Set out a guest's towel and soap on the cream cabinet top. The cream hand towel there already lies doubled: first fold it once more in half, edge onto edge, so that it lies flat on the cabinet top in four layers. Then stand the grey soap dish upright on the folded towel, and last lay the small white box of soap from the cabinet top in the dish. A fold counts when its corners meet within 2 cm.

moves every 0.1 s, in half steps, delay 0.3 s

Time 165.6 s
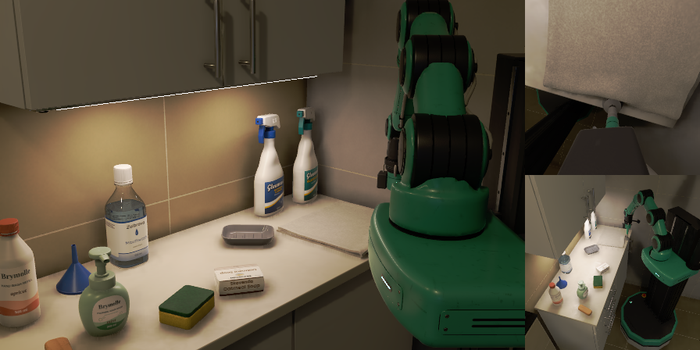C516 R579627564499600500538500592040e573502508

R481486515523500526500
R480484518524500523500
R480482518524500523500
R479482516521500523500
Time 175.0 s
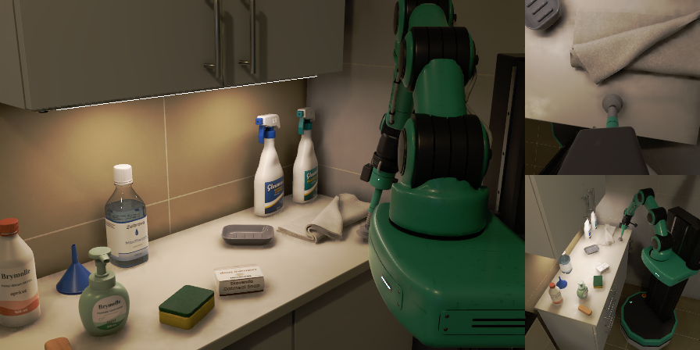C516 R562625565479597509554504584040e571500505

R468486513
R471480513
R471478513
R470478512
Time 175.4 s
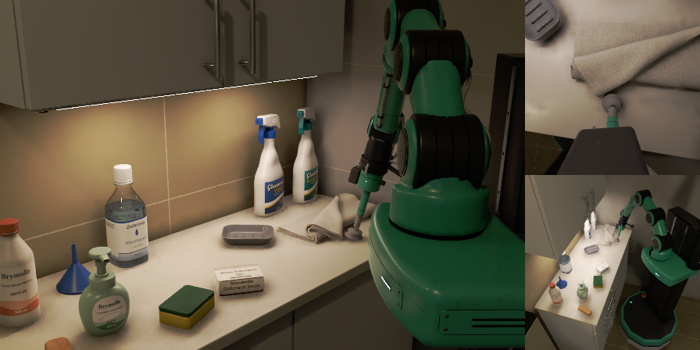C516 R555626568479597509554504584040e567502507

R468482513
R466488514
R466492514
R466492514
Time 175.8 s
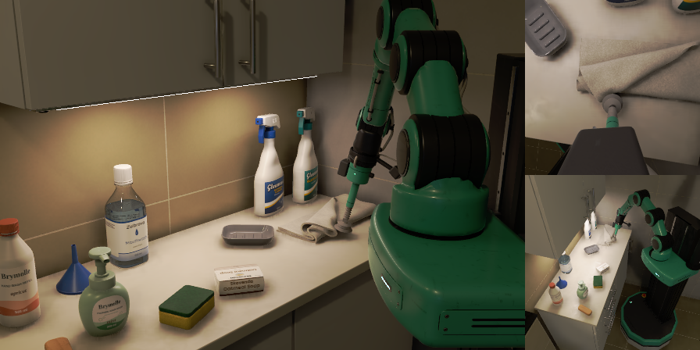C516 R549622571479597509554504584040e564501507

R466494514
R463494515
R459496517
R458498518
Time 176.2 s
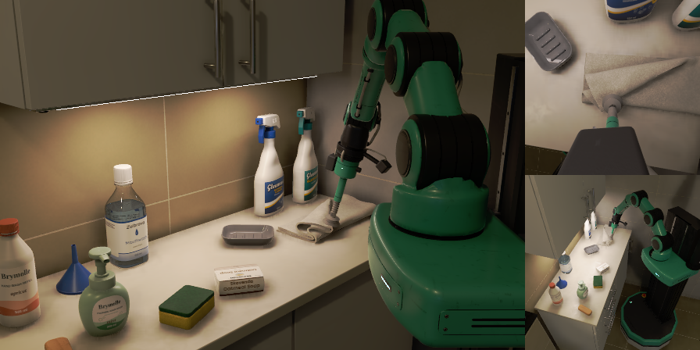C516 R542620574479597509554504584040e560502507

R458498518
R458498518
R458494516
R460486515
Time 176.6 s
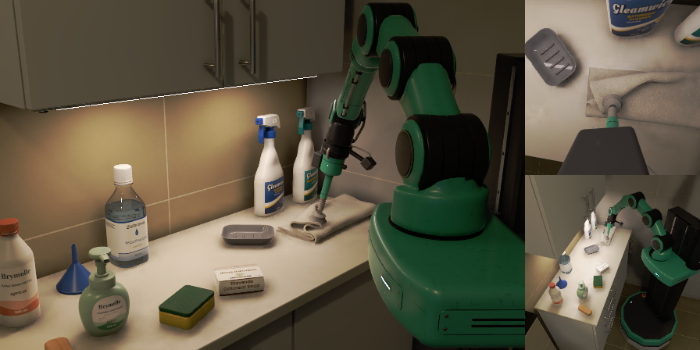C516 R534619578479597509554504584040e556504509

R474464511
R488446504
R496456500
R499484498
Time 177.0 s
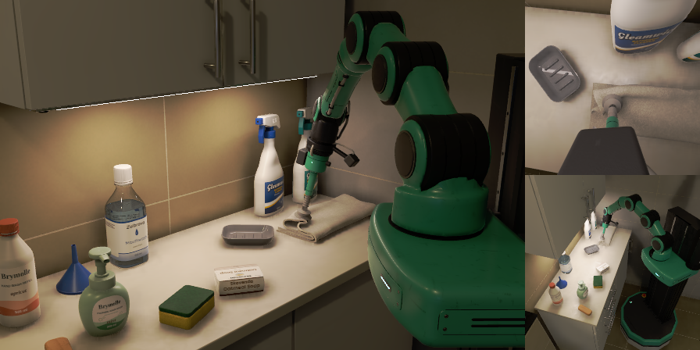C516 R525618582479597509554504584040e552508510

hold
hold
hold
hold
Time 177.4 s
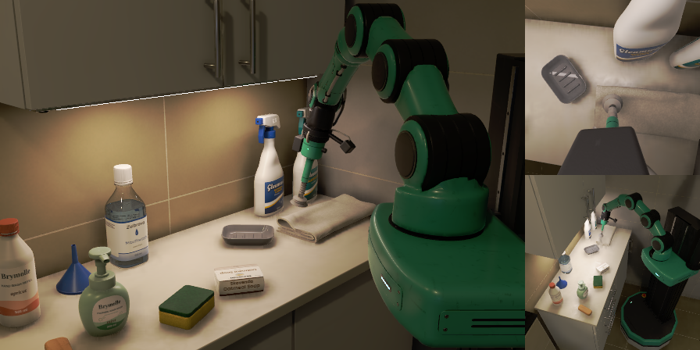C516 R523610582479597509554504584040e551504509

hold
R469500476504514498500
R440500455507526496500
R427500444506530494500
R427502444506530494500
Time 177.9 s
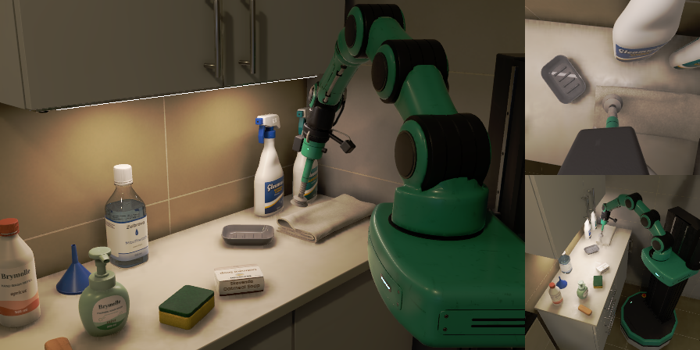C516 R524611583479597509554504584040e551504509

R428504446507530496500
R427502448507530496500
R429502448505530497500
R432502450505528497500
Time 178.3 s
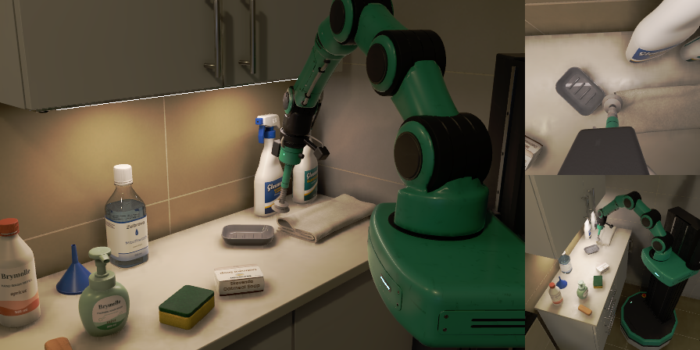C516 R510611572485597517570498571040e543497501

R458500468504520498500
hold
R502498499
hold
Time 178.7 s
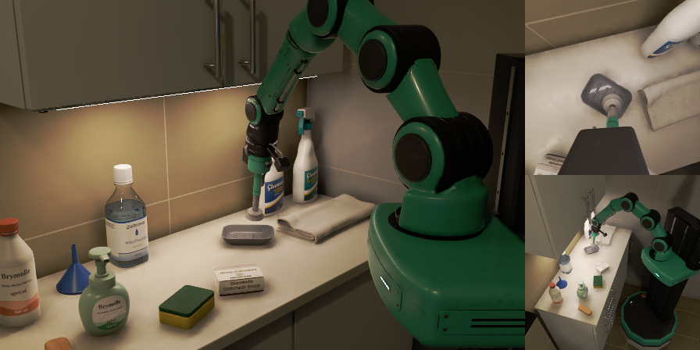C516 R495612562493597524583493555040e533495494

hold
hold
hold
R502500499
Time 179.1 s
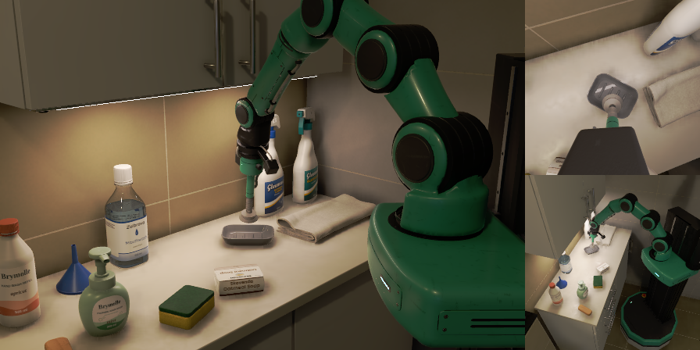C516 R493612560494597525585492551040e531495493

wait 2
R502498499
hold
R501510502500500500460
R500532504
R499544507
R499540507
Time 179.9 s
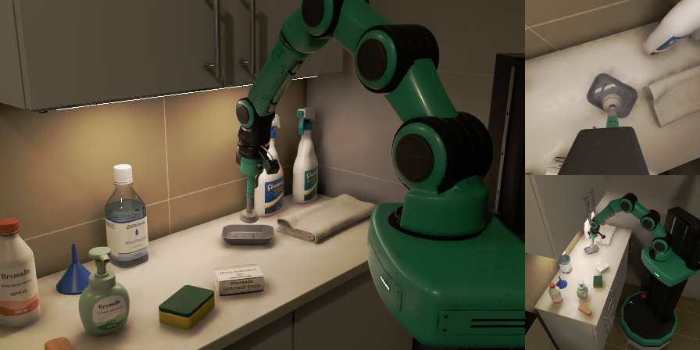C516 R493612560494597525585492551040e532495493

R498530505
R500522504
R498516505501502502500
R499518503
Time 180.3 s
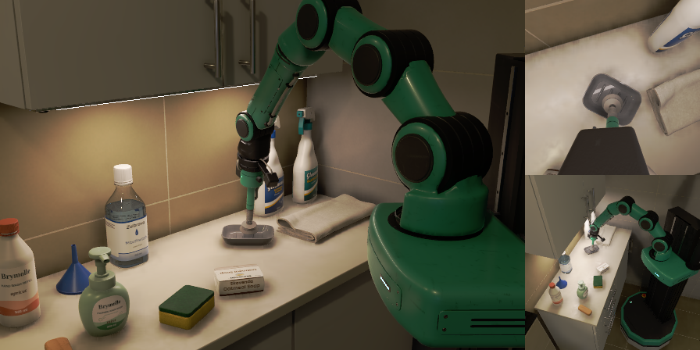C516 R493620562494597524585492552000e530500496

R500516500500500500500
hold
R500500500
hold
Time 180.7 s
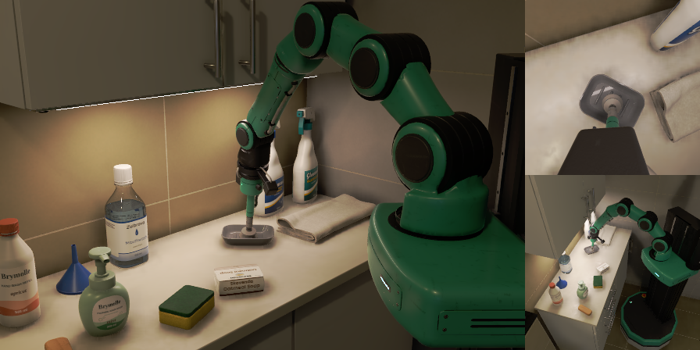C516 R493625563494597524586493551000e529504498

hold
hold
hold
hold
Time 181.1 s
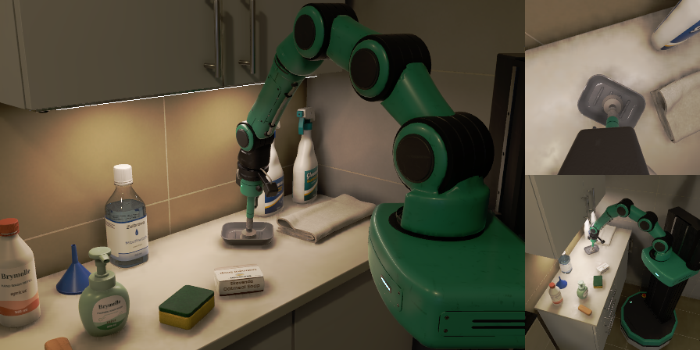C516 R493625562494597524586493551000e529504498

hold
R498502505
hold
R498502505
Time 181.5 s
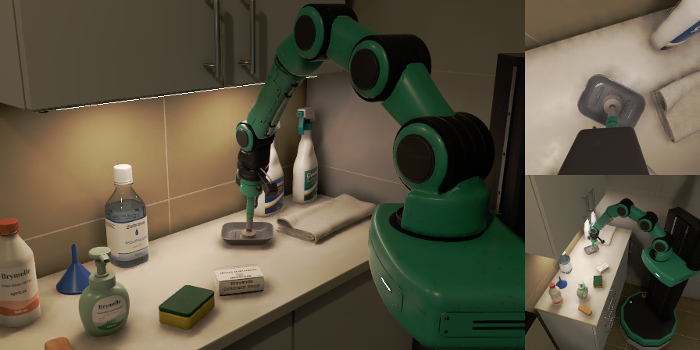C516 R493625563494597524586493551000e529505499

hold
hold
hold
R504482498
R512462496500498500500
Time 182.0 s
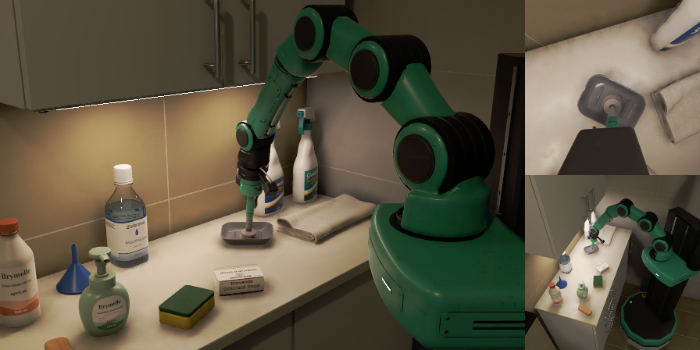C516 R493625563493597524586493551000e529505499

R531452499500484500500
R555458505499470498500
R570464512498464496500
R574468519498464496500
R575476530500462496500
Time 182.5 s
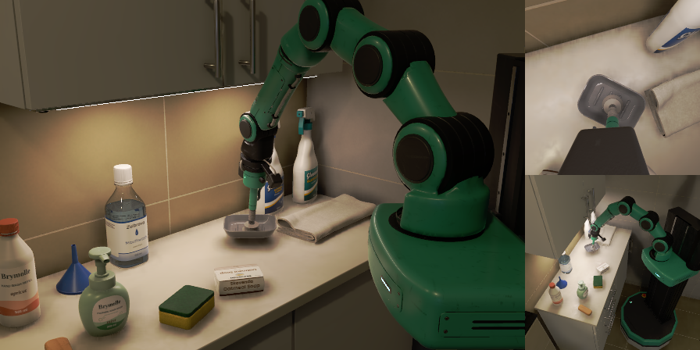C516 R496619562493597524583493555000e532500497

R576482541501462497500
R578490551500462496500
R578498560500464496500
R576502566501464497500
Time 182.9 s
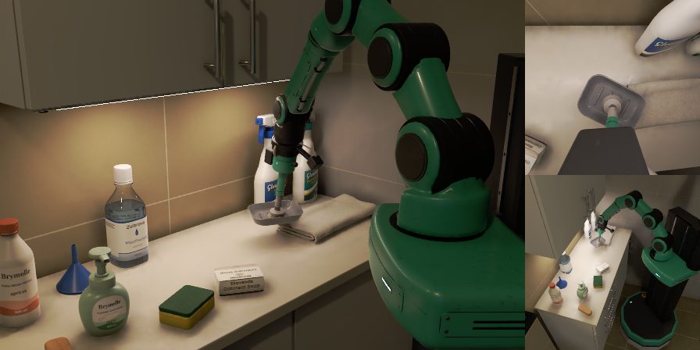C516 R511612566488597521566491575000e542494497

R577502568501464497500
R575502568501464497500
R570508562501466497500
R552518549501474497500
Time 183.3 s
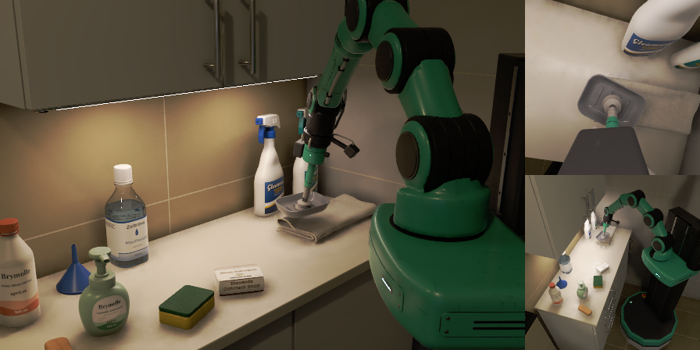C516 R528611578485597518543491590000e552498504

R531526536501486497500
R511532521
R499530512502498499500
R496524505
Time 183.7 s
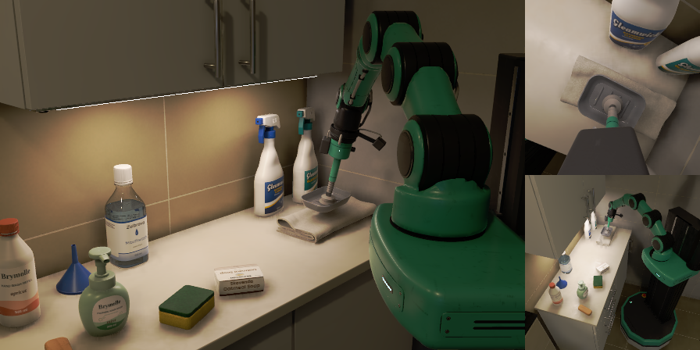C516 R543613590482597514521490597000e560509512

R497516504
R499510503
hold
hold
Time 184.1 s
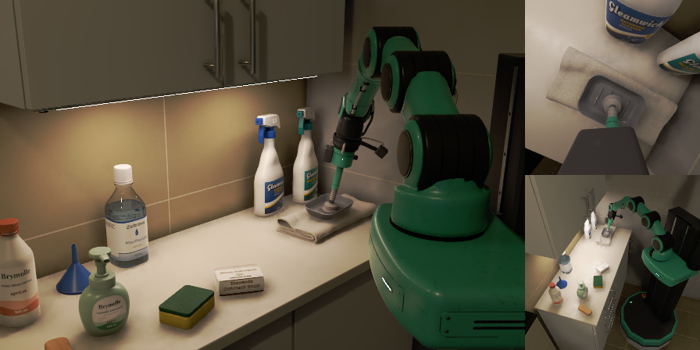C516 R544619593483598514518489598000e560515515

R498500501498500501500
hold
hold
hold
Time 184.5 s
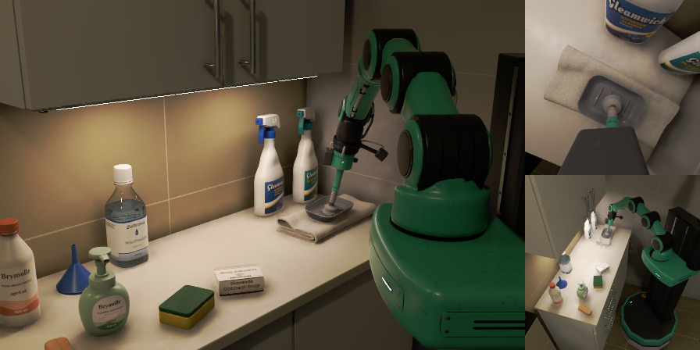C516 R544620593483598514519489598000e560515515

hold
hold
R496500502
hold
hold
hold
R498502501500500500530
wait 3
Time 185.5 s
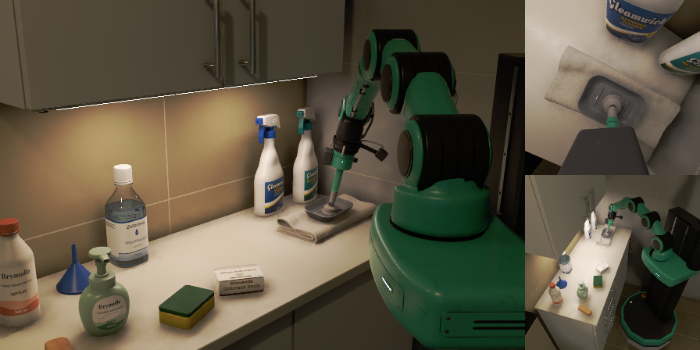C516 R544620593482598513519490598000e560516515

hold
hold
R502488495
R505468493
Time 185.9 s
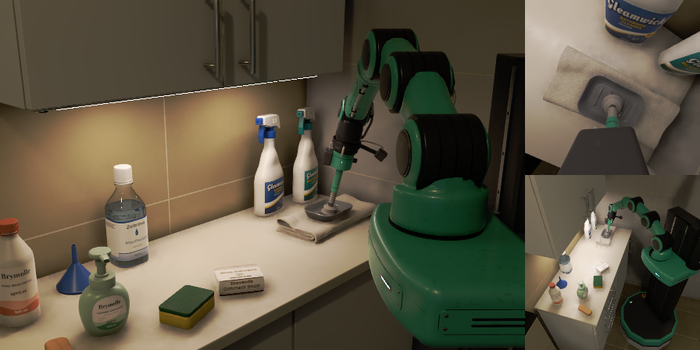C516 R544620594482598513519490598040e560515515

R505454488
R499450480
R483460459499506498500
R461474432500516496500
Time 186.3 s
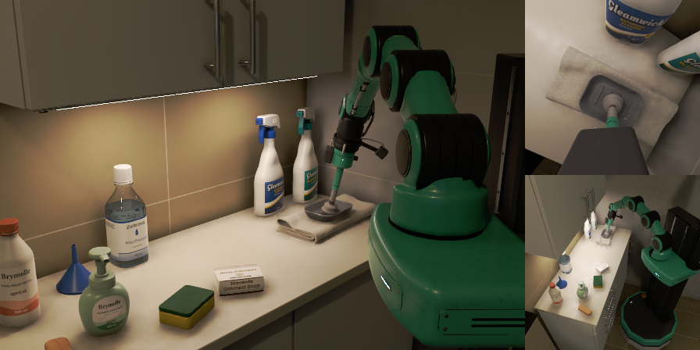C516 R544617593482598513519490598040e561513514

R443486410500520496500
R437490404500522496500
R438494406500522496500
R439496408500520496500
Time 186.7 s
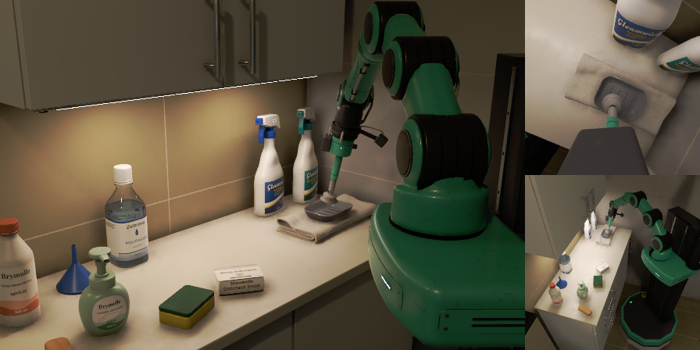C516 R543610587483598514522490597040e558501507

R438496406500520496500
R439494408501522497500
R438494406499522498500
R438494406498522496500
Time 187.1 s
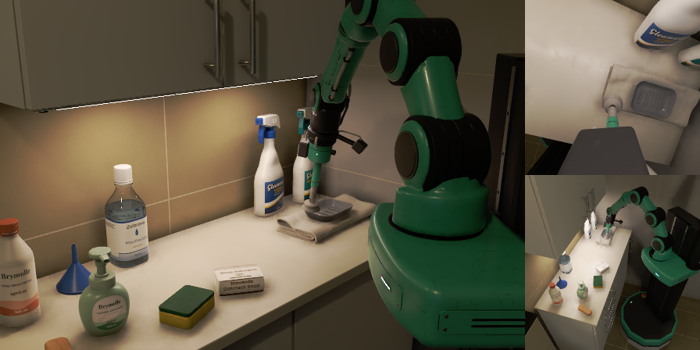C516 R528608565490598517538488592040e551489495

R438496406498522496500
R439496408500522496500
R439496408498522496500
R439496408499522498500
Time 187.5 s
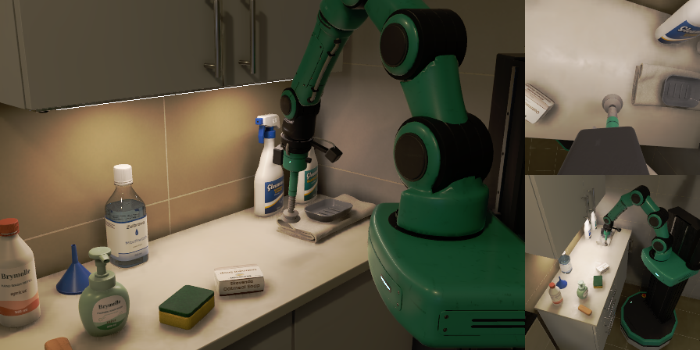C516 R515607545496598519552486584040e543483483

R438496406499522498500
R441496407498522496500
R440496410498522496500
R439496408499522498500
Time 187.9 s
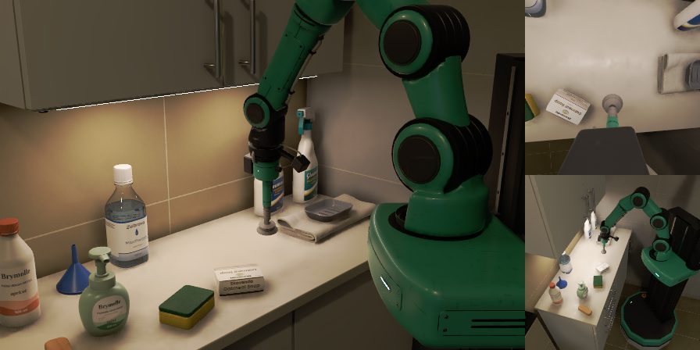C516 R502606525502598520564483575040e537480473

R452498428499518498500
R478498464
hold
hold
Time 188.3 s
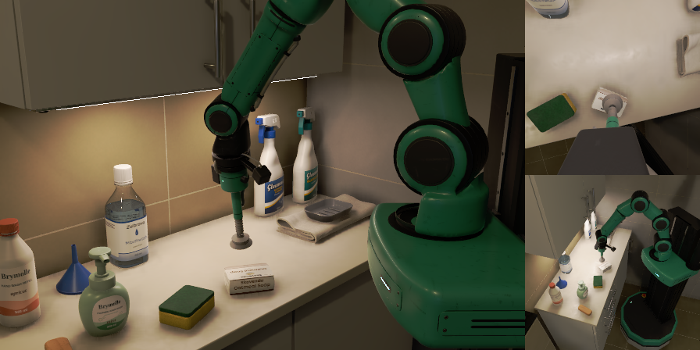C516 R490606505508598520574481564040e530480464

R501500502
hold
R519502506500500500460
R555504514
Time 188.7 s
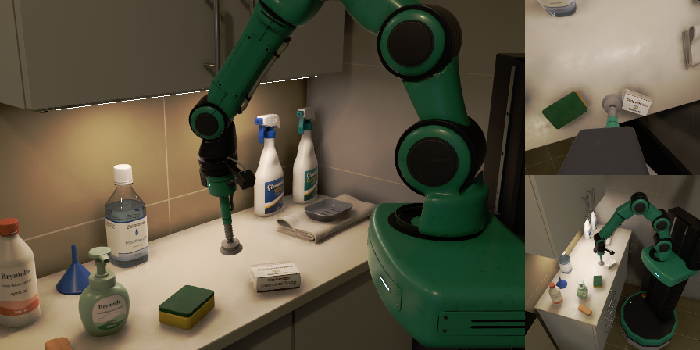C516 R487605501509598519577481561040e528480462

R581508520
R590510520
R573520518
R546540514500502500500
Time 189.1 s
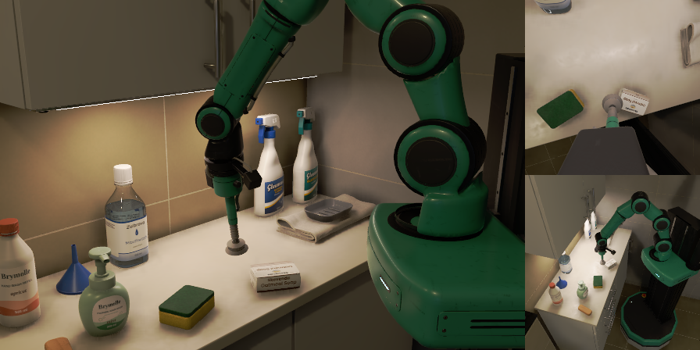C516 R491606502509598519577481561040e530479463

R522546511e481518528
R508538507
R501526506
R502524504
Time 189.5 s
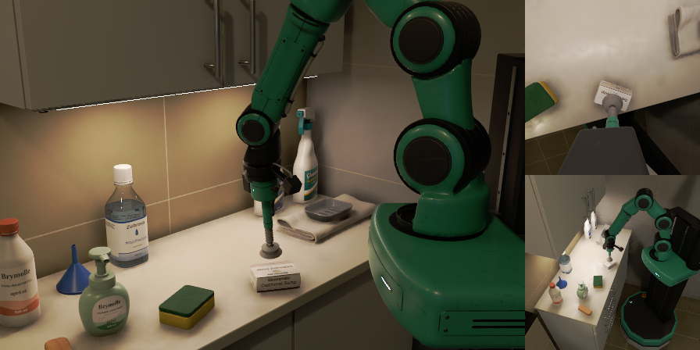C516 R506611505509598519577482561000e536479465

R502516504
hold
R501504502
hold
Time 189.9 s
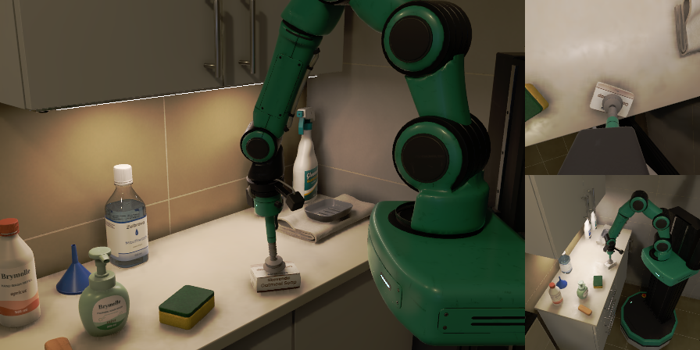C516 R508618507509598519577481561000e532482469

hold
R497482504
R498460505
R504450516500496500500
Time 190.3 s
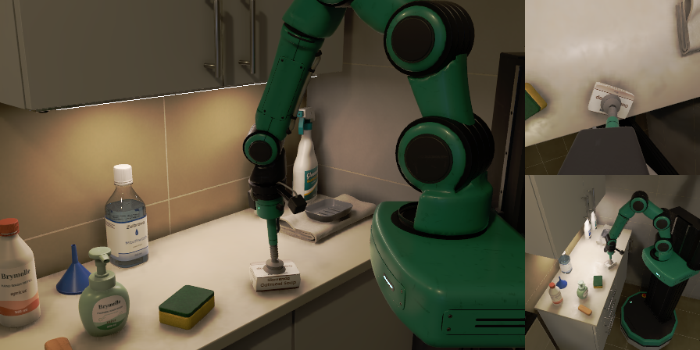C516 R508619507509598519577482561000e531483470

R511454533499492498500
R521468559499482498500
R529480580499474498500
R535486590499470498500
